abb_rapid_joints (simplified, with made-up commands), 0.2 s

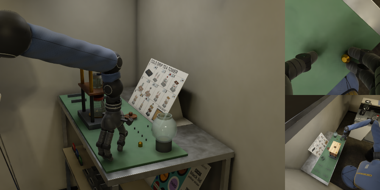R joints 120 60 -133 113 -70 7 -85, 663 -456 36, -1 0 -100, -72 -70 1, 59, tips 0 -42 176, 15 41 178, -15 40 177. Torso joints 604. Base. Camera 482 -1605 643, 24 92 -31, 97 -25 1
MoveAbsJ [119.9,59.7,-132.6,112.8,-70.0,7.2,-85.3], v10, fine, tool0;
g_MoveTo 59.3;
Set_thumb [0.0,-41.8,176.5];
Set_index [15.2,40.6,178.1];
Set_middle [-15.2,39.6,177.3];
Set_torso [604.4];
Set_base [0.0,0.0,0.0];

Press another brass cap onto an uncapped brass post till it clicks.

MoveAbsJ [119.8,59.8,-132.6,112.8,-69.9,7.2,-85.3], v10, fine, tool0;
g_MoveTo 59.2;
Set_thumb [0.0,-41.9,176.4];
Set_index [15.2,39.9,178.1];
Set_middle [-15.2,39.6,178.3];
Set_base [0.0,-0.1,0.0];
